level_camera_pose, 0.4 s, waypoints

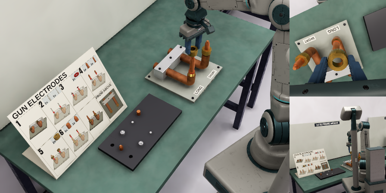R 162 924 1069, 1 100 0, -80 1 -60, 41. Camera 1979, -2 75 66, 100 3 0
R541731517501600500420501440041

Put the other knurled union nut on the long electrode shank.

R541733519500600499431500428031
